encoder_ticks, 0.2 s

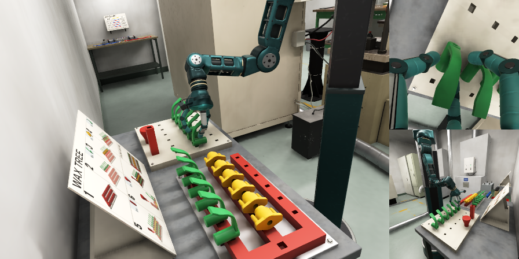R joints -35 9 93 39 -98 82, 354 273 936, 16 10 -98, 72 -70 5, 47, tips 0 -32 153, 28 16 152, -27 16 152. Torso joints 843. Base. Camera -58 1035 1369, 43 -78 -44, -90 -43 -13
1649,2147,3110,2489,934,2983,47,0,-32,153,28,16,152,-27,16,152,843,0,0,2048

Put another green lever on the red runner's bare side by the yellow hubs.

1644,2176,3042,2482,932,2988,47,0,-32,153,28,16,152,-27,15,152,843,0,0,2048
